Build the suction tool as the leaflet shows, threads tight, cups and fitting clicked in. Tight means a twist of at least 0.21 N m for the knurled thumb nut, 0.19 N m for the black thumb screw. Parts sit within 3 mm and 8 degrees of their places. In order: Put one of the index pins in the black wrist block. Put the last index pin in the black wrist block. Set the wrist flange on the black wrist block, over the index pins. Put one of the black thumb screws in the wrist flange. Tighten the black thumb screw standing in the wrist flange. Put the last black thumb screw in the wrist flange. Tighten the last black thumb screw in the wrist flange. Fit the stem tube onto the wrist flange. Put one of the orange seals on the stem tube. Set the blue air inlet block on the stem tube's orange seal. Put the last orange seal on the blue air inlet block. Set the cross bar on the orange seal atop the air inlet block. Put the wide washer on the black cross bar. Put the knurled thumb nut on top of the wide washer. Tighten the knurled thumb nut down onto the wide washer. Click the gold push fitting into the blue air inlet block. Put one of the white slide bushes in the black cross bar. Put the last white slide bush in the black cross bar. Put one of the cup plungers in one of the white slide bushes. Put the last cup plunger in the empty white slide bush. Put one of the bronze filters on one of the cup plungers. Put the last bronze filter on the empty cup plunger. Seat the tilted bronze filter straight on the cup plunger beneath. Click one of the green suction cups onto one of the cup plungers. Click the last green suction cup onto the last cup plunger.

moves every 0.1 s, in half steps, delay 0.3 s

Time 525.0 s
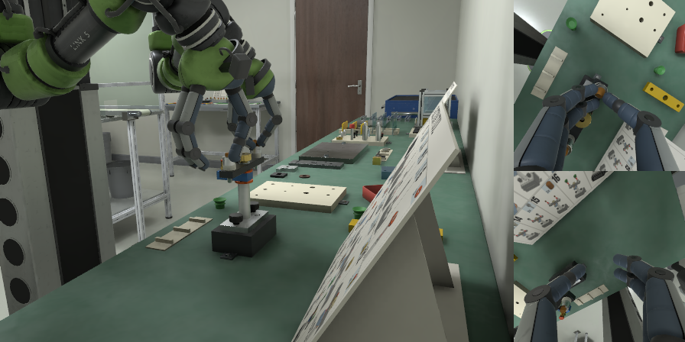C513 R486521389500600500420500439040t500471645i512528647m488528647e402493420 L499526448505596526600494503004t500513645i512489647m488494645e449493511

hold
hold
L501496502
L501494502
L501490502
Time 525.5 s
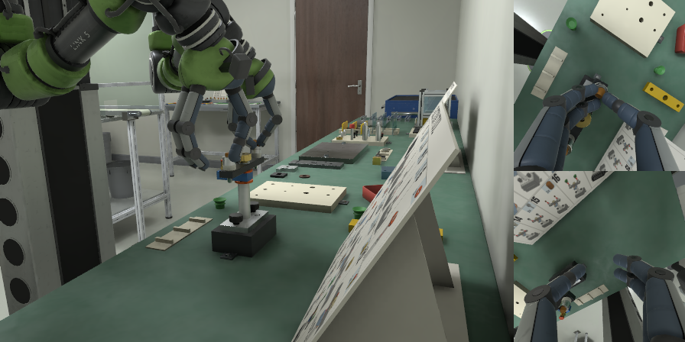C513 R486521389500600500420500439040t500471645i512528647m488528647e402493420 L499526448505596526600494503002t500512644i512490647m488495645e449493511

L501488502i500507497
L501486502494502502500
L499488504489502506500
L500492506478502511500
L501494510471500515500t500497499
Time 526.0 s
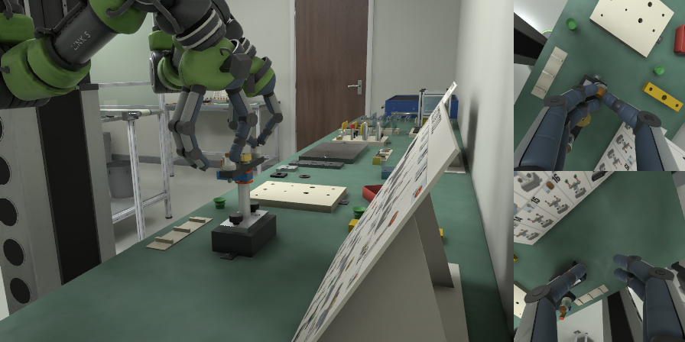C513 R486522389500600500420500439040t500471645i512528647m488528647e402493420 L499525448505596526600494503002t500512644i512490647m488496645e449493511

L501496510462500520500
L502496512457500522500
L503496510453500523500
L504496511453500525500
L504496511453500525500
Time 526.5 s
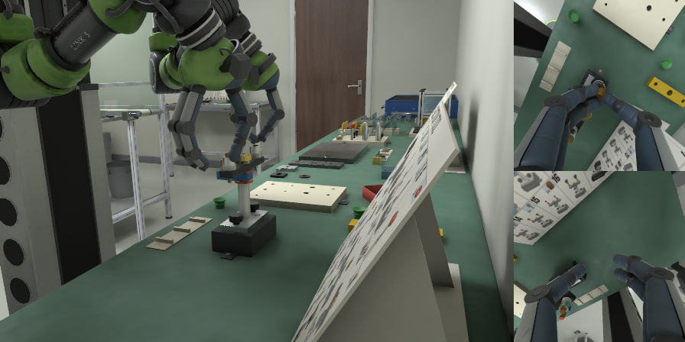C513 R486521389500600500420500439040t500471645i512528647m488528647e402493420 L499523448498599512600502503002t500513644i512491647m488496645e448493515

L503498510452500526500
L503498510451500524500
L504500511451500524500
L504498511453500523500
L504500511457498522500
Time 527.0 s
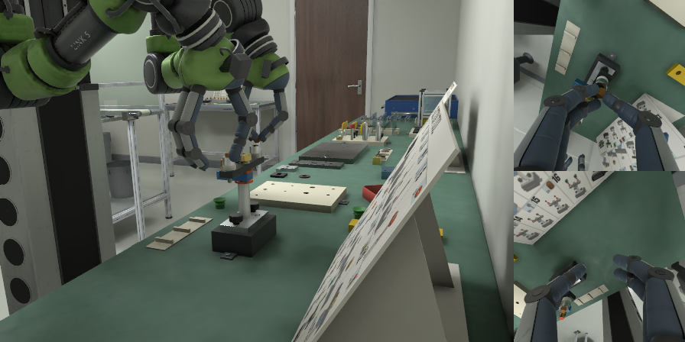C513 R486521389500600500420500439040t500471645i512528647m488528647e402493420 L500523449483597484598517500002t500513644i512491647m488496645e443493524

L503500510462498520500
L502500508469500516500
L501500504478500511500
L499500504485500507500
L499500503
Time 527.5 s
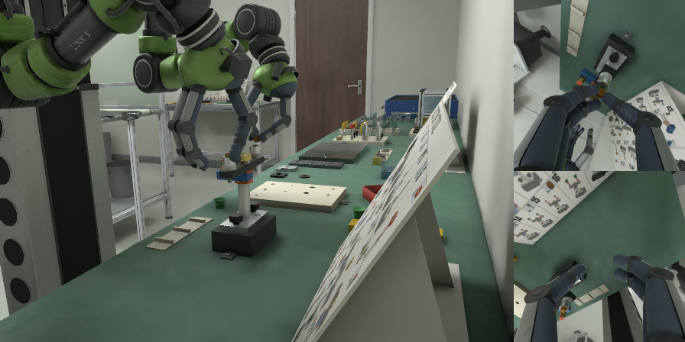C513 R486521389500600500420500439040t500471645i512528647m488528647e402493420 L501523450467582453594533491002t500513644i512491647m488496645e436493529

hold
hold
hold
L494502502
L492504502
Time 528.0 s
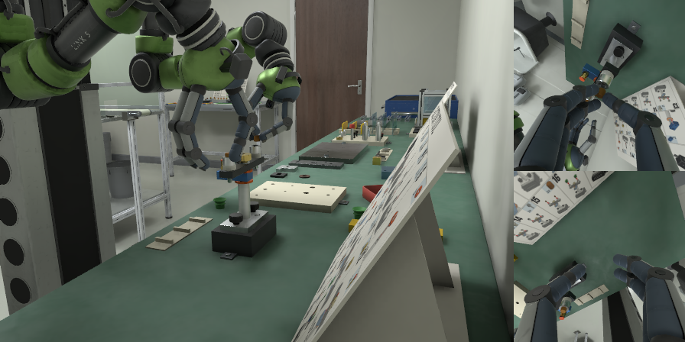C513 R486521389500600500420500439040t500471645i512528647m488528647e402493420 L501523451462575445592537488002t500513644i512491647m488496645e434493529

L492504502
L494504502
L496504501
L498504501
hold
hold
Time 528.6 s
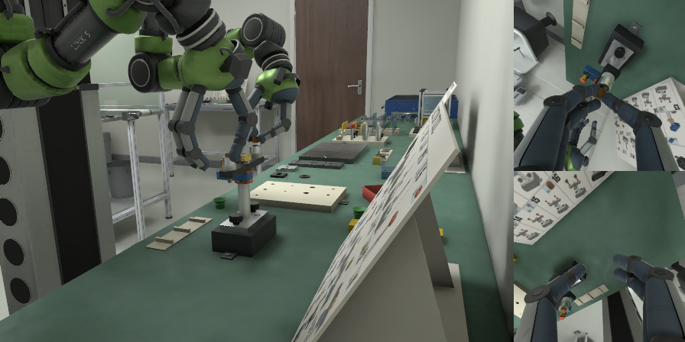C513 R486521389500600500420500439040t500471645i512528647m488528647e402493420 L500524451462575445592537488002t500513644i512491647m488496645e434493529

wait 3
L496500501
hold
L496500499
Lt500498500
Lt500500501i500505498m500498501
hold
hold
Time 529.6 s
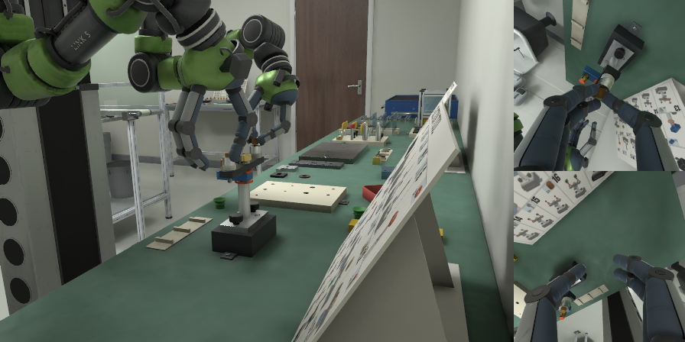C513 R486521389500600500420500439040t500471645i512528647m488528647e402493420 L500524451462575445592537488002t500513644i512491647m488496645e433492530

hold
L498502501500502500500t500498499m500501500
Lt500497499i500506498
L498504501m500502500
L498506501t500497499m500502499
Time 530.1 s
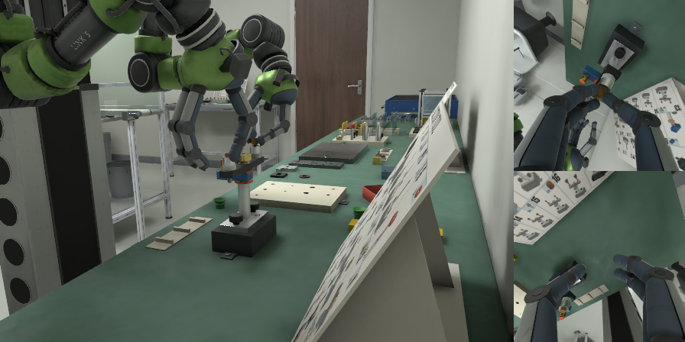C513 R486521389500600500420500439040t500471645i512528647m488528647e402493420 L500524451463575445592537488003t500513645i512491647m488494646e433492530

L498508501i500507497
L496508501
L496508501i500508497
hold
hold
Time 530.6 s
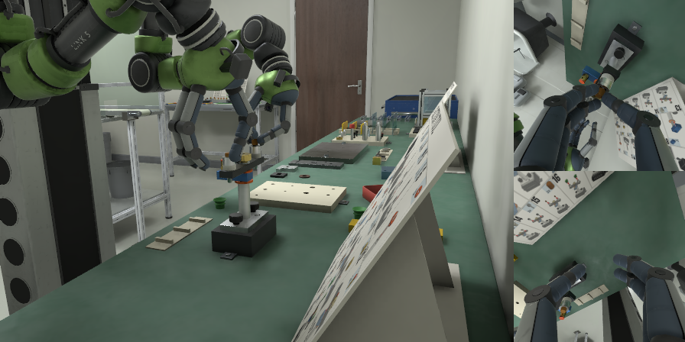C513 R486521389500600500420500439040t500471645i512528647m488528647e402493420 L500524450462575445592537487001t500512644i512491647m488496645e434493529

L494502502
L494498502
L494496502
L497496503
hold
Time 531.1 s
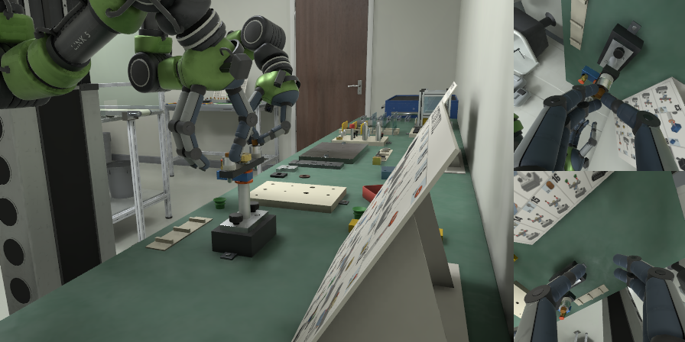C513 R486522389500600500420499439040t500471645i512528647m488528647e402493420 L500525450462575445592537487000t500511644i512490647m488497645e434493529

L499496504t500499500i500507497m500499501
L499498504i500505498m500498501
L499500503t500499500
hold
hold
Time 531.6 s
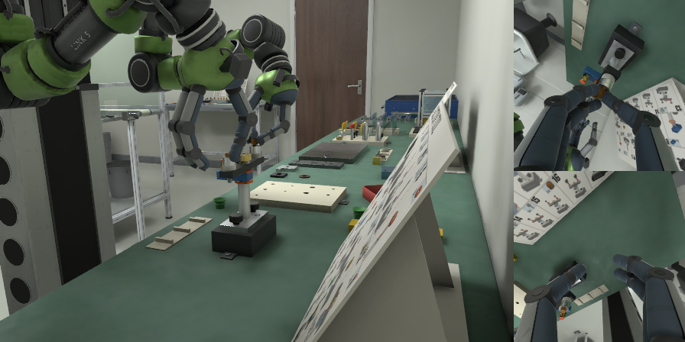C513 R486521389500600500420500439040t500471645i512528647m488528647e402493420 L500524451462575445592537487002t500513645i512491647m488497645e433493530

L496502501
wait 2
L499504503t500498499i500505498m500501500
L499504503501498502500t500497499i500506498
L499506503
L497506503t500497499i500507497m500502499
L497506503m500501499
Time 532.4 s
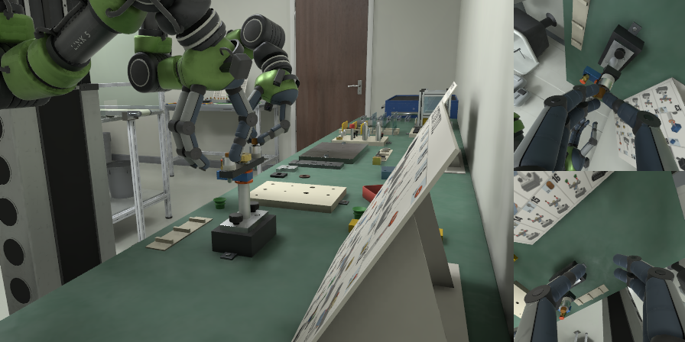C513 R486521389500600500420500439040t500471645i512528647m488528647e402493420 L500524451462575445592537487003t500513645i512491647m488495646e433492530

L497506503502500499500i500508497
L496506501
L496506501
hold
hold
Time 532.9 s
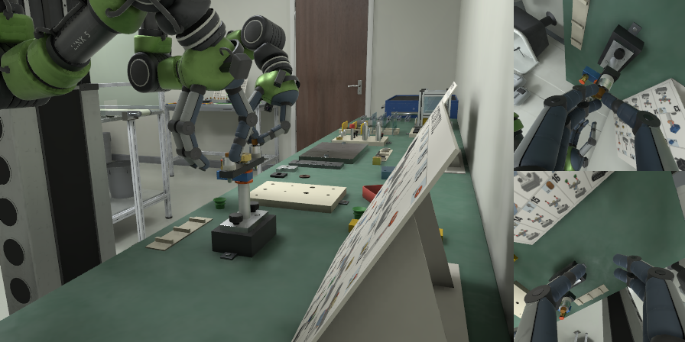C513 R486521389500600500420500439040t500471645i512528647m488528647e402493420 L500525451462574445592538488001t500511644i512491647m488497645e433492530

hold
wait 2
L497504503
hold
L497504505t500500501i500509496
hold
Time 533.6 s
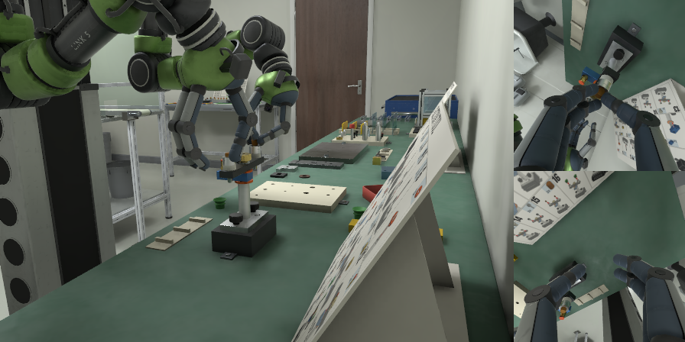C513 R486521389500600500420500439040t500471645i512528647m488528647e402493420 L500525451463575445592537488000t500511644i512490648m488497645e433492530

L498504507
hold
hold
hold
hold
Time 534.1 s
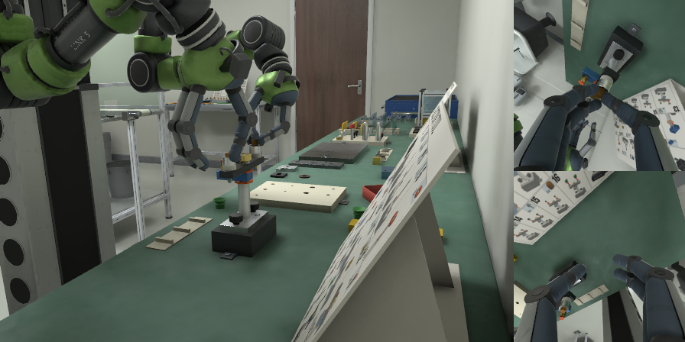C513 R486521389500600500420500439040t500471645i512528647m488528647e402493420 L500525451463575445592537488000t500511644i512490647m488497645e433492530

hold
hold
hold
L497504503
L494504502
hold
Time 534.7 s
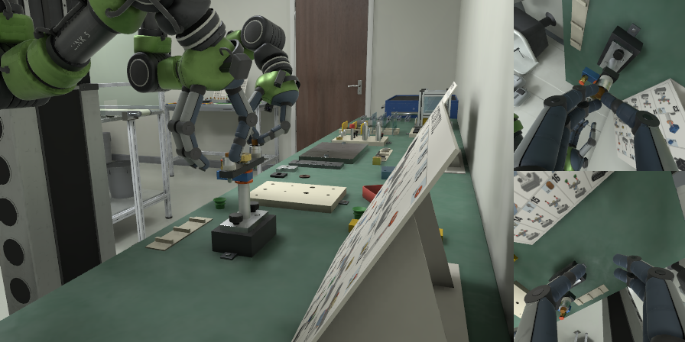C513 R486521389500600500420500439040t500471645i512528647m488528647e402493420 L500525451463575445592537488000t500511644i512490647m488497645e433492530

hold
L496504501
hold
L496506499
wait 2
L496506499
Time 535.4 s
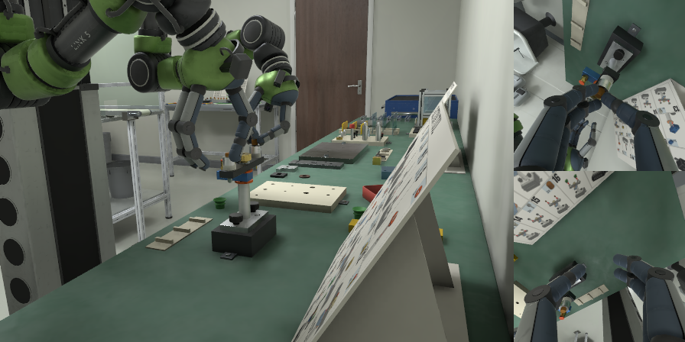C513 R486521389500600500420500439040t500471645i512528647m488528647e402493420 L500525451463575445592537488000t500511645i512490647m488497645e433492530

R498500501
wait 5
L496508499
hold
hold
hold
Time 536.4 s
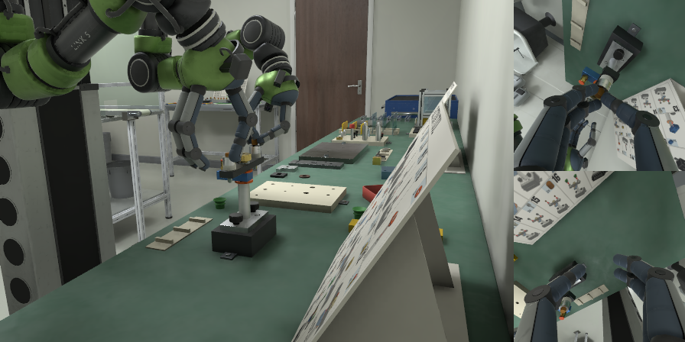C513 R486522389500600500420499439040t500471645i512528647m488528647e402493420 L500525451463575445592537488000t500511644i512490647m488497645e433492530

hold
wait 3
R492500521500494500500
R485500547500486500500
R474502577500474500500
R468502596500464500500
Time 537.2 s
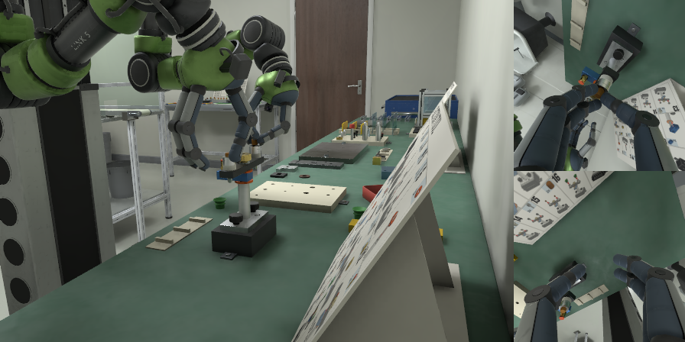C513 R486522390500600500420499439040t500471645i512528647m488528647e402493420 L500525451463575445592537488000t500510644i512490647m488497645e433492530

R460504611502454499500
R459504616502450499500
R462502613502452499500
R468502605502456499500 L496508499
R473500588502466499500
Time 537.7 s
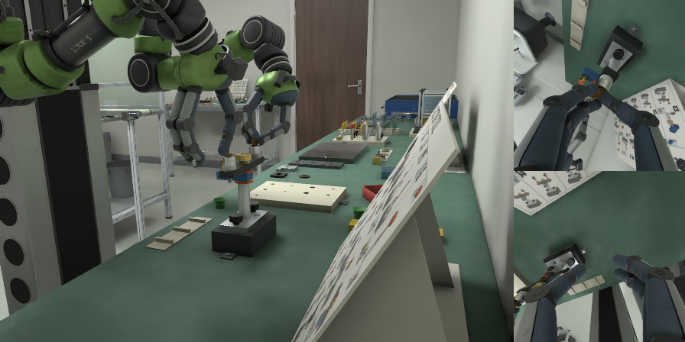C513 R481522406500600499435499424040t500471645i512528647m488528647e395493423 L500525451463575445592537488000t500510644i512490647m488497645e433492530

R477500568502476499500
R484500543
R490500522
hold
hold
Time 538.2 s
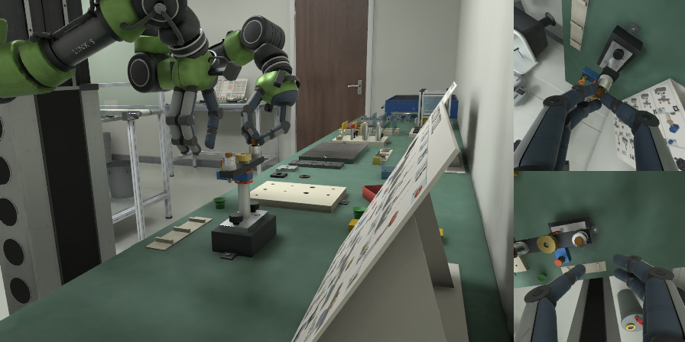C513 R476522424500600499456500410040t500471645i512528647m488528647e387492424 L500525451463575445592537488000t500510644i512490648m488497645e433492530

hold
L496504499499500498500
L497500499498500494500
hold
R498500501 L497500499
hold
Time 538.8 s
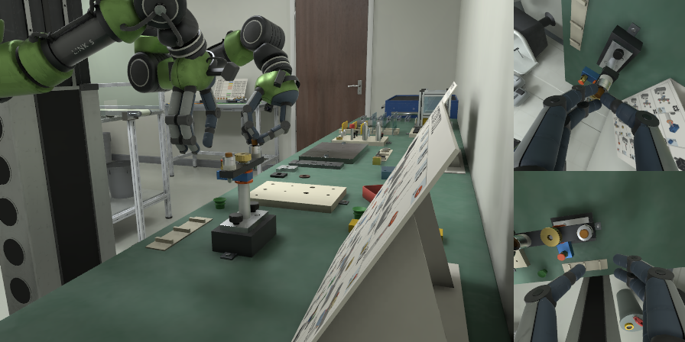C513 R475523426500600500457500410040t500471645i512528647m488528647e386492423 L500525451463575445592536488000t500510644i512490647m488497645e433492530

hold
hold
hold
L496502499
hold
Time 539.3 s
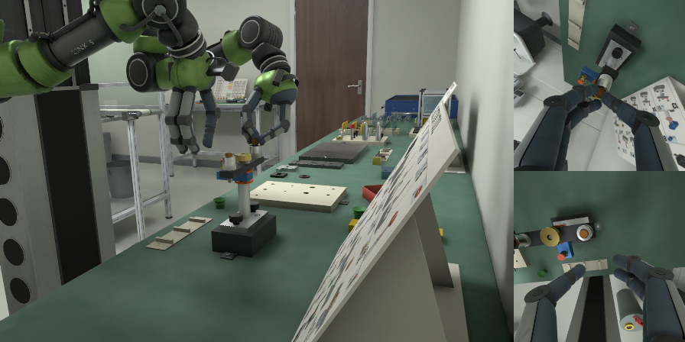C513 R475523426500600500457500410040t500471645i512528647m488528647e386492423 L500524451465575445593534488001t500511645i512490647m488497645e432492530

hold
L497504499
hold
L497506499
hold
hold
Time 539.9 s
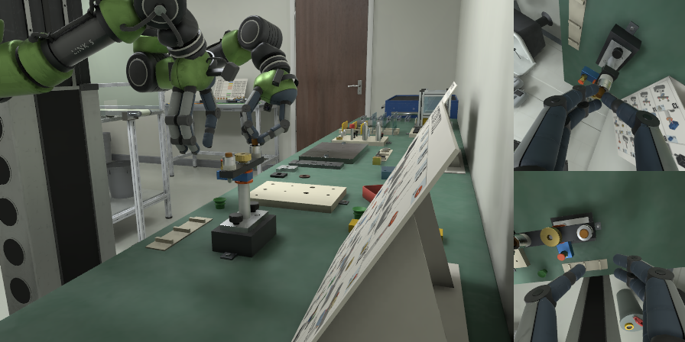C513 R475523426500600500457500410040t500471645i512528647m488528647e386492423 L500524451465575444593534488001t500511645i512490647m488497645e432492530

hold
L495506497
hold
hold
L497506497
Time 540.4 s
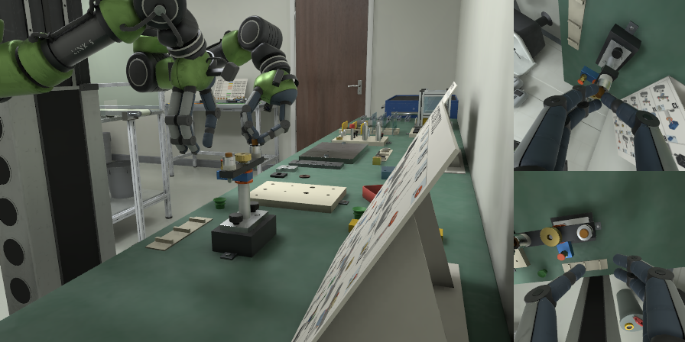C513 R475523426500600500457500410040t500471645i512528647m488528647e386492423 L500525451465575444593534488000t500511645i512490647m488497645e432492530

L497508497
hold
hold
hold
L495506497
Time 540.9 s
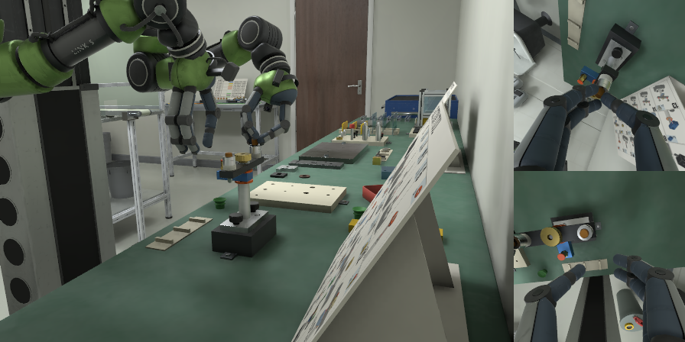C513 R475523426500600500457500410040t500471645i512528647m488528647e386492423 L500525451465575444593534488000t500511644i512490647m488497645e432492530

L495504497
hold
L495504497
hold
hold
hold
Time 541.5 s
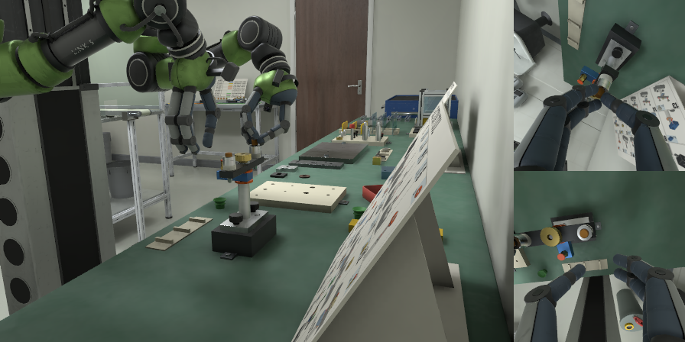C513 R475523426500600500457500410040t500471645i512528647m488528647e386492423 L500525450465575444593534488000t500511644i512490647m488497645e432492530

hold
hold
L497506497
L497508497
hold
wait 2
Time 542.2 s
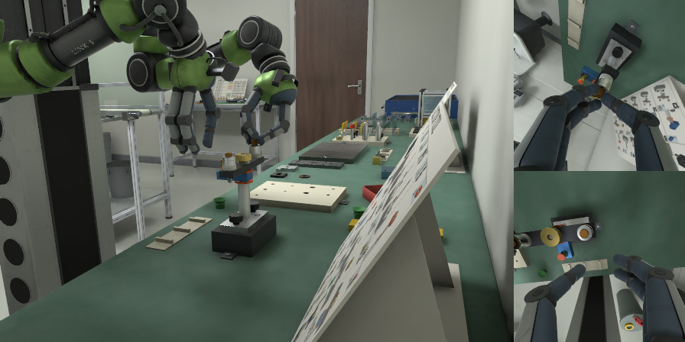C513 R475523426500600500457500410040t500471645i512528647m488528647e386492423 L500525450465575444593534488000t500511644i512490647m488497645e432492530

hold
hold
L496508499
hold
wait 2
L495506497
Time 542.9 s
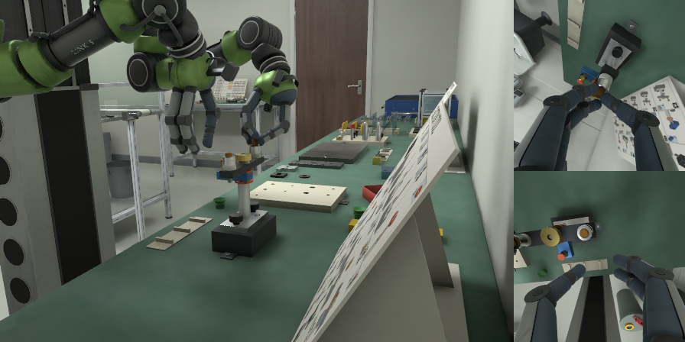C513 R475523426500600500457500410040t500471645i512528647m488528647e386492423 L500525450465575444593534488000t500510644i512490647m488497645e433492530

hold
hold
hold
hold
hold
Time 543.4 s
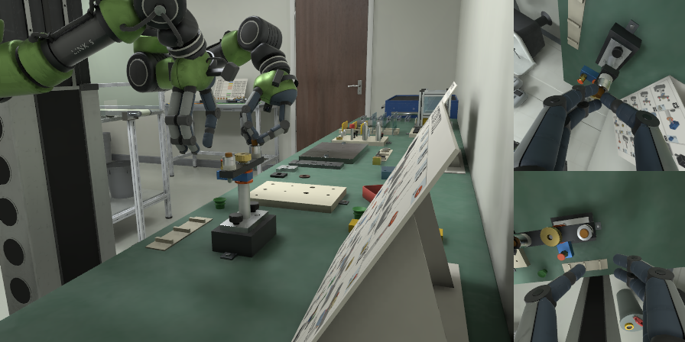C513 R475523426500600500457500410040t500471645i512528647m488528647e386492423 L500525450465575444593534488000t500510644i512490647m488497645e432492530

Li500505498
Li500501500
Lt500502500i500499500m500498500
Lt500504500i500498499m500497500
L496504499t500506500i500497499m500495500
Lt500509502i500495499m500490501
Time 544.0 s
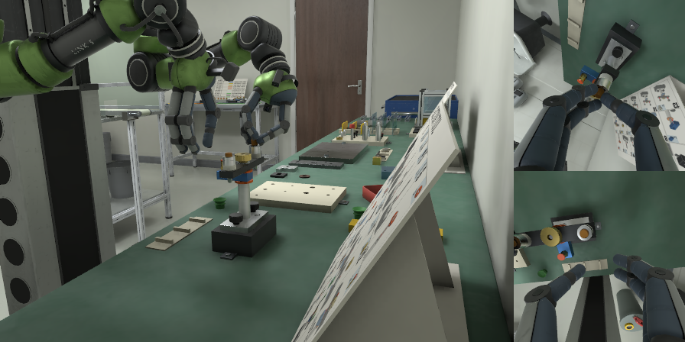C513 R475523426500600500457500410040t500471645i512528647m488528647e386492423 L500525450465575444593534488000t500510644i512489648m488497645e433492530

Lt500511503i500495500m500490502
Lt500513504i500497500
Lt500514504m500495501
Lt500514504i500501500
Lt500514504
